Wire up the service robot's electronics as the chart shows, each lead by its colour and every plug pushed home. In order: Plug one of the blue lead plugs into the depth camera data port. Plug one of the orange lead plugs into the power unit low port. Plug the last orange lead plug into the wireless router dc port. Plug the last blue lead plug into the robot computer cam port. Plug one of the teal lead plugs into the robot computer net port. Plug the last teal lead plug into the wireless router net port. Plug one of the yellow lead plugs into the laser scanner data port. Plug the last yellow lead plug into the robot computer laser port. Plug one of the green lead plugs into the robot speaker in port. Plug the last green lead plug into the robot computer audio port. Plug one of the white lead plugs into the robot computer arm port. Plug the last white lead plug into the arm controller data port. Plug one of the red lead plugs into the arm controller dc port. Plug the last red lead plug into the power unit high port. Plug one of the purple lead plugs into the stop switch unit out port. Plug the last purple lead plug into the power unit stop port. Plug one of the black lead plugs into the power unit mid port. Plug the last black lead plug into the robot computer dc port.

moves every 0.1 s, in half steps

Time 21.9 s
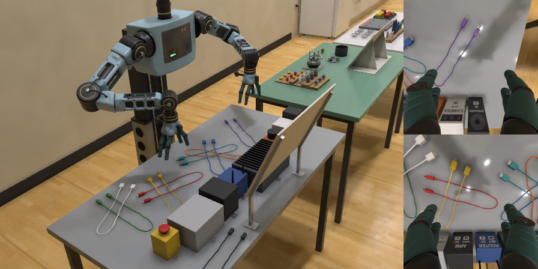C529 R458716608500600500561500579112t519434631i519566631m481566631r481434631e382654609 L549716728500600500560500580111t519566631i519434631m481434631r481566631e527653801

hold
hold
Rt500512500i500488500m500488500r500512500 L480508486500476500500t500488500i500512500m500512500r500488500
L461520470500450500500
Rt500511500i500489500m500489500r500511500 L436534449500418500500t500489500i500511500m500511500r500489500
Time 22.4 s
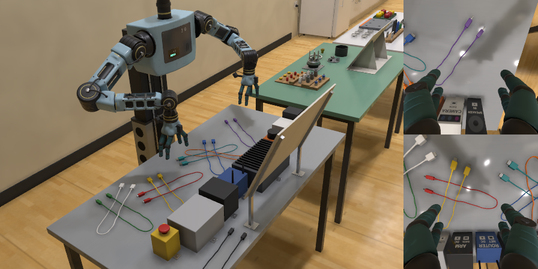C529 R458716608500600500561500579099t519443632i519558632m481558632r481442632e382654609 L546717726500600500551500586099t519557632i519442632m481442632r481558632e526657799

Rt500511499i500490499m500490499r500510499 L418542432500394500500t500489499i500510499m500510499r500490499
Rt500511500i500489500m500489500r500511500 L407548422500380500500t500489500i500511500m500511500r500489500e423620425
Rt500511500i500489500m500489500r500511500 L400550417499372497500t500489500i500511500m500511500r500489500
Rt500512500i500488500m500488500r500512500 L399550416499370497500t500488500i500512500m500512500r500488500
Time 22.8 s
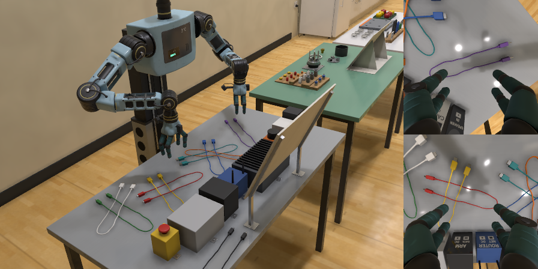C529 R458716608500600500561500580074t519456631i519546631m481546631r481454631e382654608 L533725714500600500490500599074t519544631i519454631m481454631r481546631e515675788

Rt500512500i500489500m500489500r500511500 L399550416498370499500t500488500i500511500m500511500r500489500
Rt500512500i500489500m500489500r500511500 L399550418498370499500t500488500i500511500m500511500r500489500
Rt500512500i500488500m500488500r500512500 L399552418500370500500t500488500i500512500m500512500r500488500
Rt500512500i500488500m500488500r500512500 L401550419500370500500t500495500i500512500m500512500r500488500
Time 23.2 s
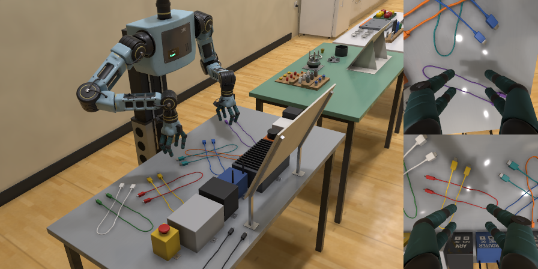C529 R458716608500600500561500579047t519470631i519534631m481534631r481466631e382654608 L516734700500600500425500566047t519530631i519466631m481466631r481534631e496688773

Rt500505500i500488500m500488500r500512500 L405548421498374499500t500495500i500505500m500505500r500495500
Rt500505500i500494500m500494500r500506500 L417542433498390499500t500497500i500506500m500506500r500494500
Rt500503500i500494500m500494500r500506500 L434534448499414497500t500495499i500506499m500506499r500494499
Rt500508498i500490497m500490497r500510497 L457522468498446499500t500485496i500522493m500522493r500478493
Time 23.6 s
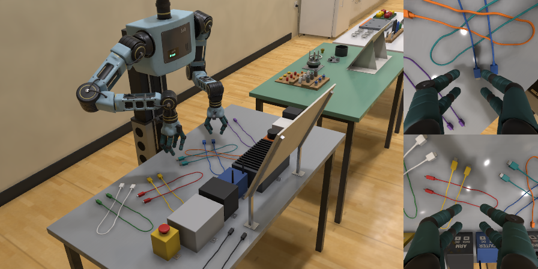C529 R458716608500600500561500579029t519478631i519523631m481523631r481477631e382654608 L502741687500600501400500507033t519524631i519475631m481474631r481525631e478690760

Rt500501499i500498499m500498499r500502499 Lt500495499i500508498m500508498r500492498
Rt500499500i500499500m500499500r500501500 L494504499498490499500t500487496i500520493m500520493r500480493
Ri500502501m500502501r500498501 L499500502t500506502i500492503m500492503r500508503
Rt500499501
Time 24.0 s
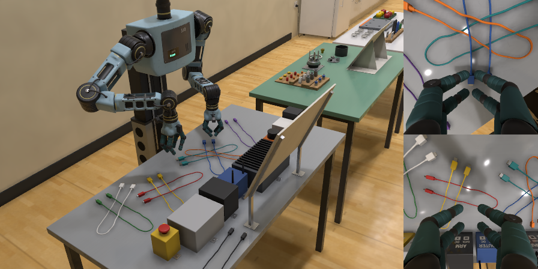C529 R458716608500600500561500580024t519479631i519520631m481520631r481480631e382654609 L500743686500600500400500495006t519513628i519490627m481490627r481510627e475689758

hold
hold
hold
hold
hold
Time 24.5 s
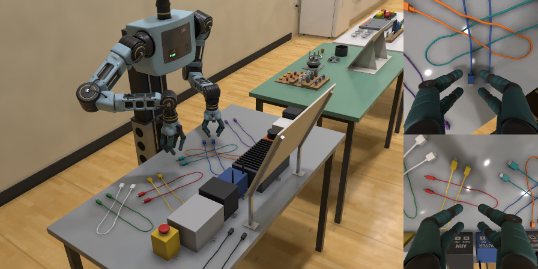C529 R458716608500600500561500580025t519479631i519520631m481520631r481480631e382654608 L500743685500600500400500495027t519522631i519478631m481478631r481522631e475689758

hold
R500498504
L501500503
hold
R500498504
L500500504
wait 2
L499528502
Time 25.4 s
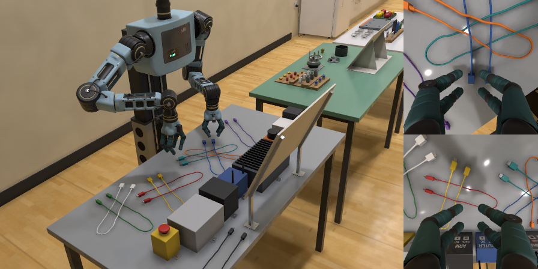C529 R458716608500600500561500579025t519479631i519520631m481520631r481480631e382654609 L500743686500600500400500495027t519522631i519478631m481478631r481522631e475689758

L497554501
L499572502
L499570502i500501500m500501500r500499500
L498554504t500495499i500507498m500507498r500493498
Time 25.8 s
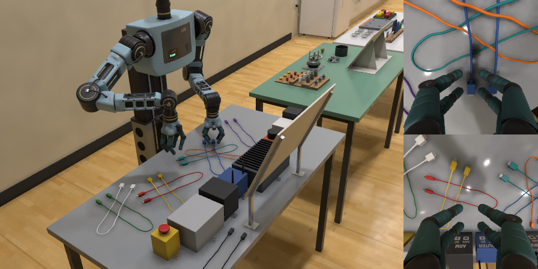C529 R458716608500600500561500579025t519479631i519520631m481520631r481480631e382654609 L500754686500600501400500495027t519522631i519479631m481479631r481521631e475689758

L499534502t500496500i500505500m500505500r500495500
Lt500496500i500504500m500504500r500496500
Lt500496501i500503501m500503501r500497501
Li500504501m500504501r500496501
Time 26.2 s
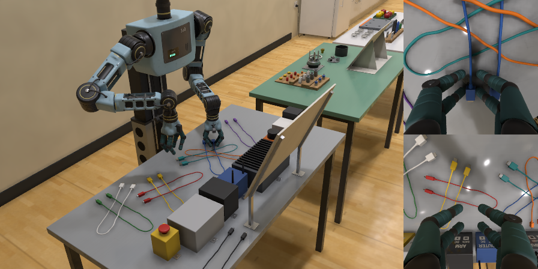C529 R458716608500600500561500580025t519479631i519520631m481520631r481480631e382654609 L499757685500600500400500495016t519517631i519484631m481484631r481516631e476690757

Lt500496500i500504500m500504500r500496500
Lt500494500i500505500m500499500r500500499
Lt500494500i500505500m500499500r500500499
Lt500495500i500505500
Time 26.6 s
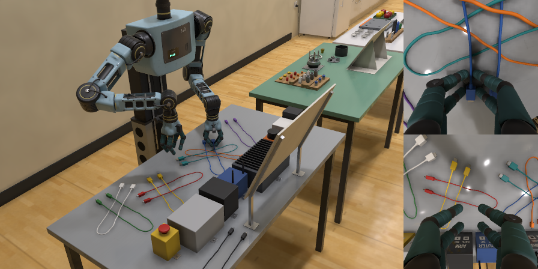C529 R458716608500600500561500579025t519479631i519520631m481520631r481480631e382654609 L499757685500600500400500495005t519510631i519489631m481484631r481517631e476690757

Lt500495500i500505500
Lt500495500i500505500
Lt500494500i500505500
Lt500494499i500506499
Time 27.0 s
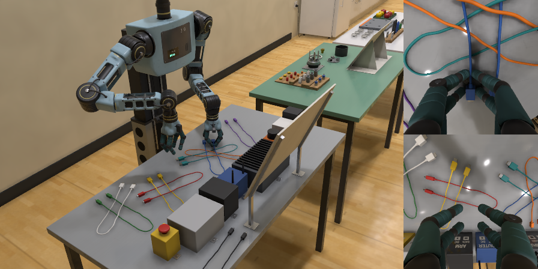C529 R458716608500600500561500580025t519479631i519520631m481520631r481480631e382654609 L499757685500600499400500495001t518508632i519491632m481483632r481517631e476690757

Lt500493497i500510496m500510497r500492498
Lt500480489i500528483m500528486r500474488
Lt500471480i500541468m500541473r500461475
Lt500468477i500544462m500543467r500458469
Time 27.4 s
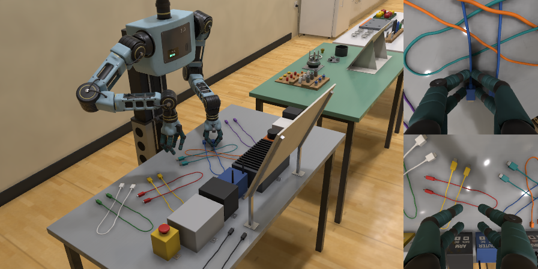C529 R458716608500600500561500579025t519479631i519520631m481520631r481480631e382654609 L499757685500600499400500495000t519507631i519493631m481487631r481514630e476690758

L503500504
L501474503t500471479i500541464m500542468
L503444504500504500500
L514410507500518500500
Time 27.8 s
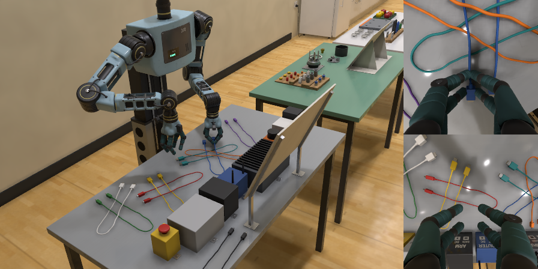C529 R458716608500600500561500580025t519479631i519520631m481520631r481480631e382654609 L500752686500600500400500496000t518505630i519495631m481487631r481514630e475689758

L532394511500538500500
L562394519502570501500e576510512
L588408525503600499500
L606434529503620499500
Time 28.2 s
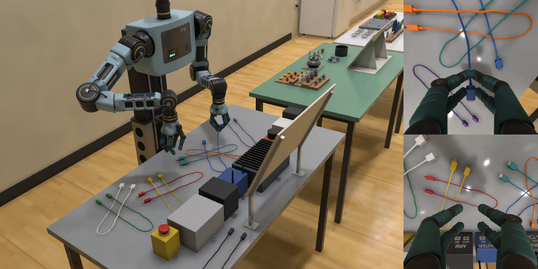C529 R458716608500600500561500580025t519479631i519520631m481520631r481480631e382654609 L510735688501600500407501536000t518505630i519495631m481487631r481514630e485691761

L612458530503628499500
L614482530503630499500
L616500531502632501500
L616516531502632501500
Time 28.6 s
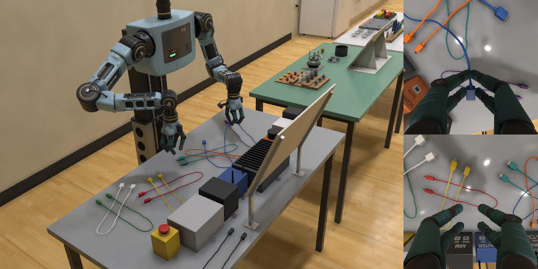C529 R458716608500600500561500579025t519479631i519520631m481520631r481480631e382654609 L529733693501600500456500590000t518505630i519495631m481487631r481514630e506688765

L616526531500630500500
L616534531500630500500
L617540530498626499500
L613546519498612499500
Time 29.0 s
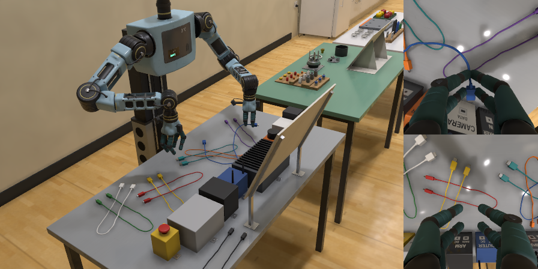C529 R458716608500600500561500579025t519479631i519520631m481520631r481480631e382654609 L548739697501600500528500596000t518505630i519495631m481487631r481514630e523680770

L606552506499592497500
L589552490499562497500
L567548481499536497500
L537532482
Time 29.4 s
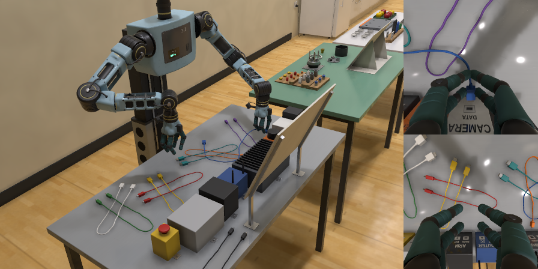C529 R458716608500600500561500580025t519479631i519520631m481520631r481480631e382654609 L562748696501600499559500581000t518505630i519495631m481487631r481514630e531677765

L516516490
hold
hold
hold
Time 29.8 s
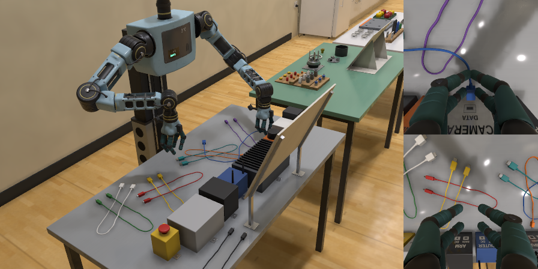C529 R458716608500600500561500580025t519479631i519520631m481520631r481480631e382654609 L564749695502600499560500580000t519505630i519495631m481487631r481514630e531677763

hold
L500500500
hold
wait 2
L504498495500502500500
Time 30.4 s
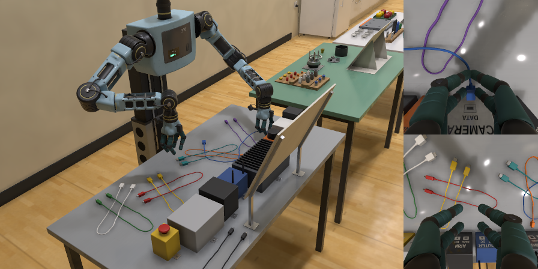C529 R458716608500600500561500579025t519479631i519520631m481520631r481480631e382654609 L564749695502600499560500580000t519505630i519495630m481487631r481514630e531677763

L511498490501502498500
L518498486
L518498486
L515498487
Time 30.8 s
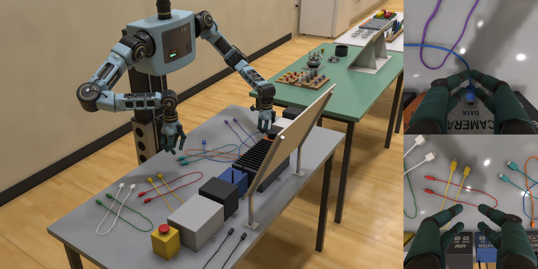C529 R458716608500600500561500580025t519479631i519520631m481520631r481480631e382654609 L566749692502600500561499579000t519505630i519495630m481487631r481514630e532677760

L511500490
L510500494
L510498494
Li500540465
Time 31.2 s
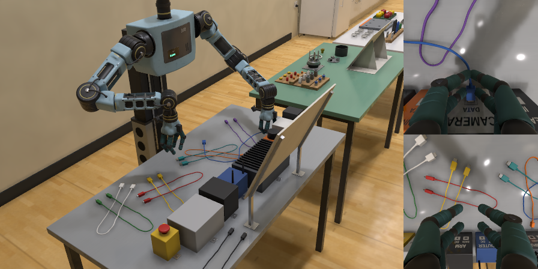C529 R458716609500600500561500580025t519479631i519520631m481520631r481480631e382654609 L568749691502600500561499579000t519505630i519495630m481487631r481514630e533677758

hold
hold
L505500498
hold
L505500498
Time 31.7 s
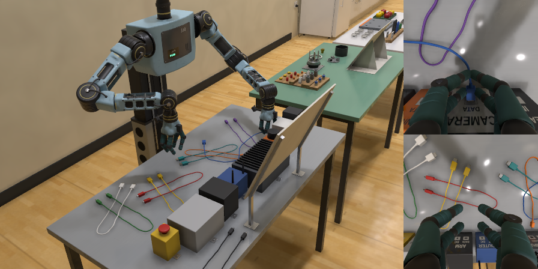C529 R458716609500600500561500580025t519479631i519520631m481520631r481480631e382654609 L568749691502600500561499579000t519505630i519495630m481487631r481514630e533677757

L506500496
L509500495
L513500491
L516500490
L517500488
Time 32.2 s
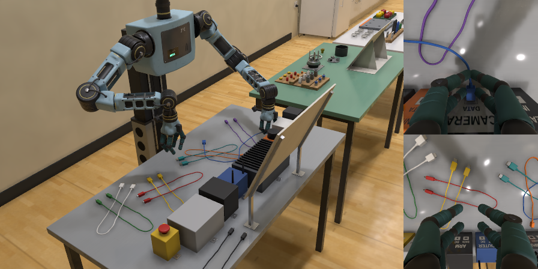C529 R457716609500600500561500580025t519479631i519520631m481520631r481480631e382654609 L569749691502600500561499579000t519505630i519495630m481487631r481514630e533676756

L512500493
L502500501
L495500506
hold
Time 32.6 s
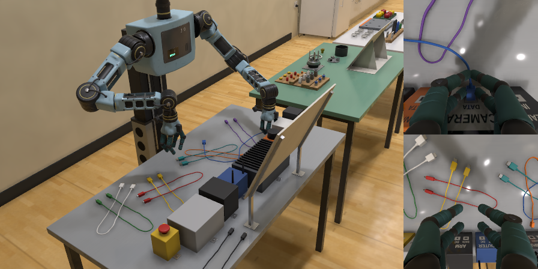C529 R458716609500600500561500579025t519479631i519520631m481520631r481480631e382654609 L569749690502600499561499579000t519505630i519495630m481487631r481514630e533676756

hold
hold
L496498505
hold
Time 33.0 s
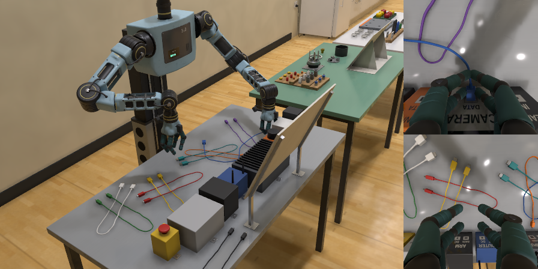C529 R458716608500600500561500579025t519479631i519520631m481520631r481480631e382654609 L569749690503600499561499579000t519505630i519495630m481487631r481514630e533676757

hold
hold
hold
hold
R500500504t500501500i500499500m500499500r500501500
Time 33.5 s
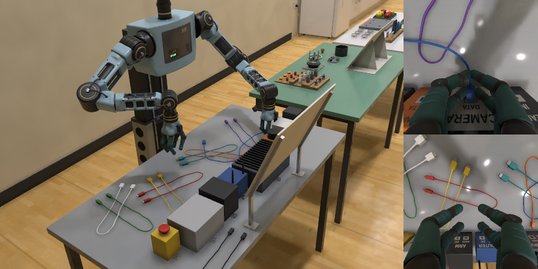C529 R458716608500600500561500579025t519479631i519520631m481520631r481480631e382654609 L569749690503600499561499579000t519505630i519495630m481487631r481514630e533676757

R521508517500498500500 L496500503t500476483i500536471m500538473r500463474
R549518532500496500500 Lt500492494i500516489m500521489r500480490
R584532551500494500500 L499500502t500511500i500492499m500499499r500501499
R613540565500490500500 Lt500516502i500483501m500492501r500507501
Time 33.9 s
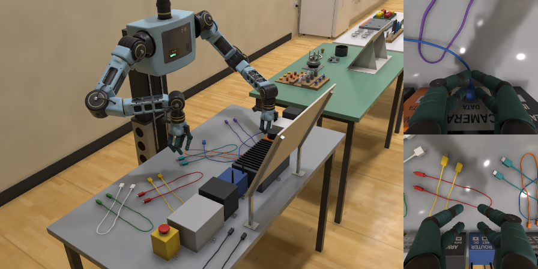C529 R467720613499600501559500581023t519480631i519519631m481519631r481480631e388662610 L569749690503600499561499579002t519511630i519492629m481485631r481516630e533676757

R630546576498488499500 L499498502t500517502i500480502m500491501r500508501
R638548582499488497500 L499492502t500510501m500491501r500508501
R640550583499488497500 L496468509501500503500t500503500i500495500m500496500r500503500
R640550583499488497500 L491444522500498504500m500499500
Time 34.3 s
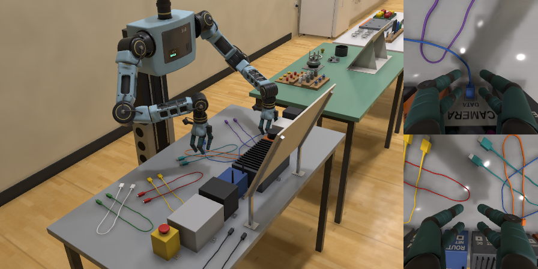C529 R489729626499600501553500585023t519480631i519519631m481519631r481480631e411677616 L569746691502600500561499579030t519523631i519477631m481477631r481523631e533676758

R638550582499488497500 L488436565500498504500t500499500i500502500m500501500
R635548583499488497500 L487444609t500499500i500501500m500502500r500499500
R634548582499488497500 L486456644t500495498i500507498m500508498r500493498
R630546580499488497500 L485466661501500503500t500499500i500501500m500501500r500499500
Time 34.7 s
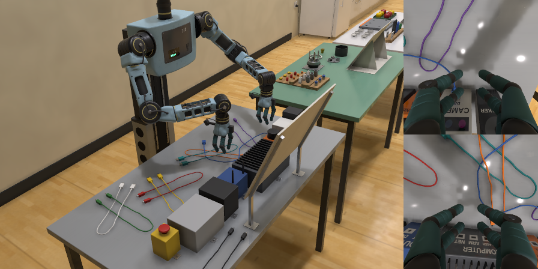C529 R512737639498600500547501588023t519480631i519519631m481519631r481480631e435682625 L567737708501600499560500580023t519520630i519480630m481481631r481519630e533672774

R613542570499490497500 L486472667i500501500
R588532553 L486474668t500501501m500498501r500502501
R553520532500496496500 L486474667m500499500e492360618
L486472662
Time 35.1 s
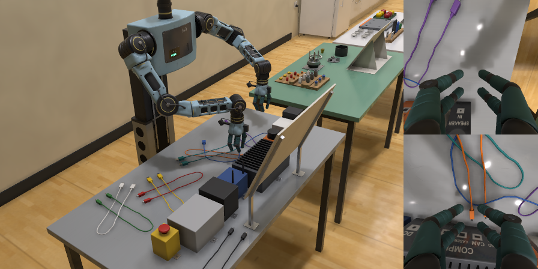C529 R527742648499600499544501590023t519480631i519519631m481519631r481480631e451679634 L565734736500600499560501580024t519520631i519480631m481479631r481521631e531654797

R505504503 L488474636
L489478601
L492486558
L495490529
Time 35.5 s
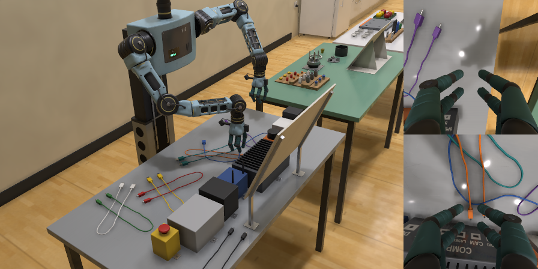C529 R527743648500600500544500590023t519480631i519519631m481519631r481480631e452679635 L564731752500600499560500580024t519520631i519480631m481479631r481521631e538622801

hold
hold
hold
hold
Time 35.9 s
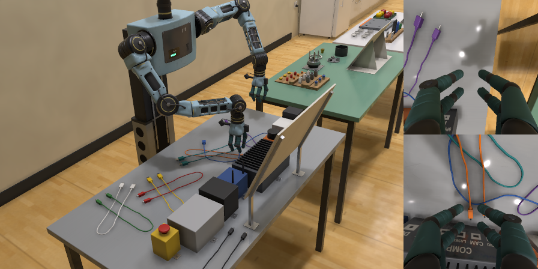C529 R527743648500600500544500590023t519480631i519519631m481519631r481480631e452679635 L564730754500600500560500580024t519520631i519480631m481479631r481521631e540618799

hold
hold
hold
hold
R496500498 L495498497
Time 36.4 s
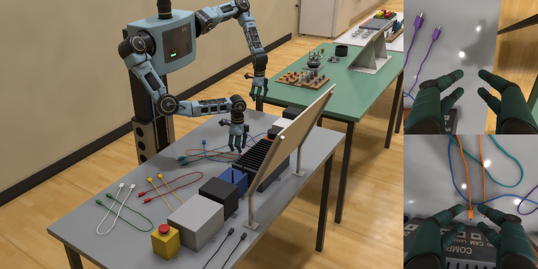C529 R527743648500600500544500590023t519480631i519519631m481519631r481480631e452679635 L564730754500600500560500580024t519520631i519480631m481479631r481521631e540618799

R495500497
hold
hold
hold
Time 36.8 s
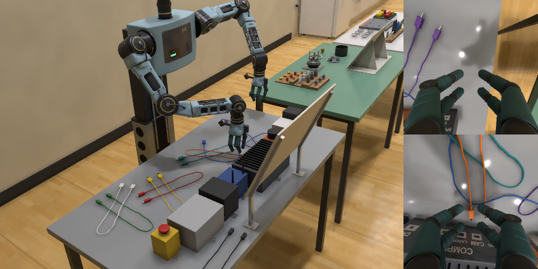C529 R527743648500600500544500590023t519480631i519519631m481519631r481480631e452679635 L564730753500600500560500580024t519520631i519480631m481479631r481521631e540618799

R498526499504498506500
R499554497506496512500
R499572497
R499570497504498506500t500501500i500499500m500499500r500501500
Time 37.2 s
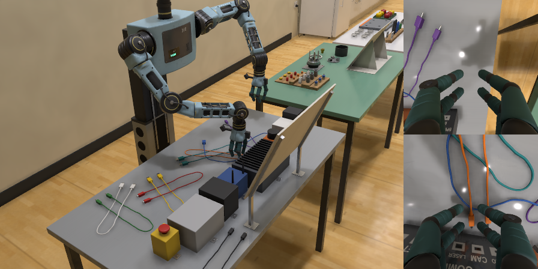C529 R527751647495600502542500591023t519480631i519519631m481519631r481480631e455678637 L564730753500600500560500580024t519520631i519480631m481479631r481521631e540618799

R498552499t500506498i500492498m500492498r500508498
R496532498t500505500i500496500m500496500r500504500
Rt500505500i500496500m500496500r500504500 L496496500
Rt500503501i500497501m500497501r500503501
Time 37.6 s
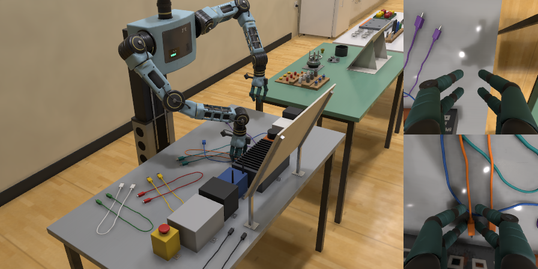C529 R527757647494600503542500591013t519485631i519515631m481515631r481485631e458677640 L563730753500600500560500580024t519520631i519480631m481479631r481521631e540618799

R497502501500500500500t500504501i500496501m500496501r500504501
Rt500505500i500496500m500496500r500504500
R497504501t500506500i500495500m500501500r500499500
Rt500506500i500495500m500500499r500500499
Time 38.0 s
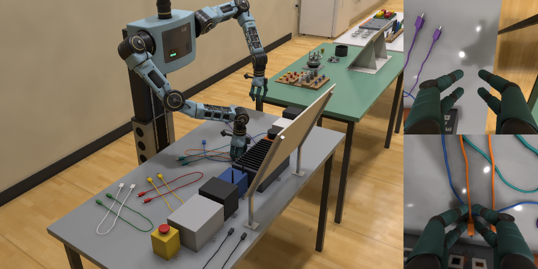C529 R527757647494600503542500591003t519490631i519510631m481513631r481486631e458677640 L563730753500600500560500580024t519520631i519480631m481479631r481521631e540618799

Rt500506500i500495500
Rt500501499i500495500
Rt500500499i500495500
Ri500494500
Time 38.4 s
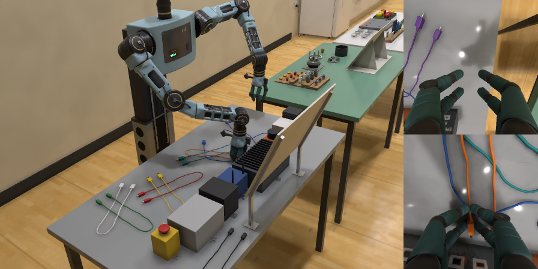C529 R527757647493600503542500591000t519491631i519505632m481514631r481486631e458676640 L563730753500600500560500580024t519520631i519480631m481479631r481521631e540618799

Ri500494499m500501500r500499500
Rt500512495i500483490m500483493r500517493
Rt500523487i500469476m500468481r500533481
R497498501t500531479i500461462m500459468r500542468
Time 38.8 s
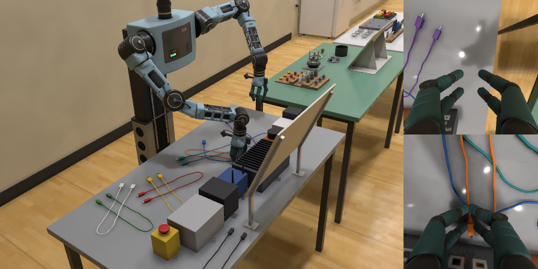C529 R527757647493600503542500591000t519492630i519502631m481511630r481488630e458676640 L563730753500600500560500580024t519520631i519480631m481479631r481521631e540618799

R496474503500500496500i500462464m500460469
R495444502497500492500r500540469
R484410492495500491500t500528481
R471390482495502491500
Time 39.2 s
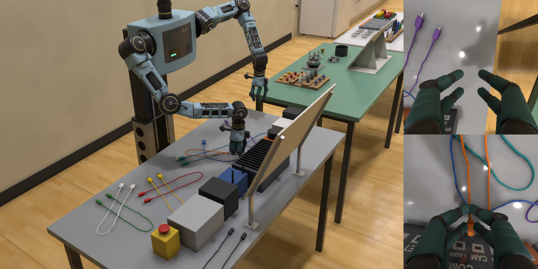C529 R526747647498600501542500591000t519492630i519502630m481511630r481489630e454678637 L564730753500600500560501580024t519520631i519480631m481479631r481521631e540618799

R450380469496504494500
R434380457498504495500
R419382448499504497500m500461470
R411384440500506500500e426498447
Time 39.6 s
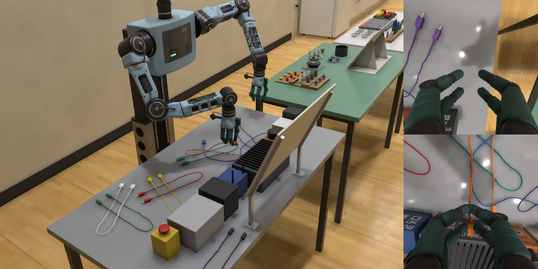C529 R516728640502600500544499590000t519493630i519502630m481511630r481489630e442680627 L563730753500600500560500580024t519520631i519480631m481479631r481521631e540618799

R404390432499506502500e426488442
R400402423499506502500e422464418
R393424409499506502500e409434394
R389448398499508502500e396424399
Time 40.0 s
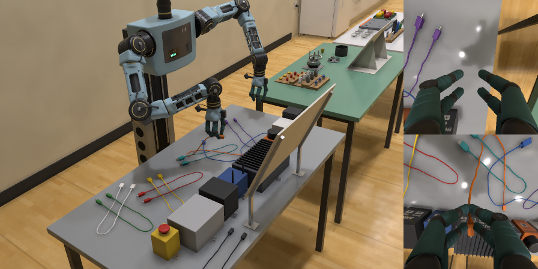C529 R500713627503600499548499588000t519493630i519502630m481511630r481489630e428676614 L563730753500600500560501580024t519520631i519480631m481479631r481521631e540618799

R390478387501510503500
R393504382501510503500
R400528381501508503500
R406546382499508502500
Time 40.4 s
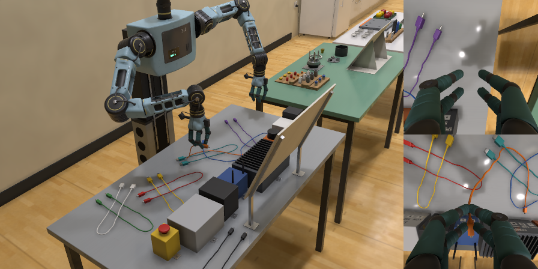C529 R483714608502600500552499585000t519493630i519502630m481511630r481489630e408665604 L563730753500600500560500580024t519520631i519480631m481479631r481521631e540618799

R412562382499508502500e419458494
R419572383497508501500e435468502
R420578384497508501500
R422582385498508499500
